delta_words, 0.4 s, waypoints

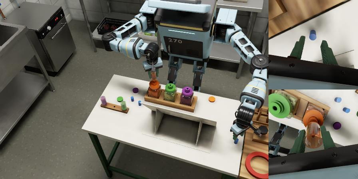R -9 1195 1174, 0 100 0, -97 0 -25, 35. L 441 1334 785, 1 100 0, -86 1 -51, 39. Base. Camera 1410, -8 74 66, 99 11 0

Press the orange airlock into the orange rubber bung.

R down 12 near 1 tipaway 0 close 3 L right 0
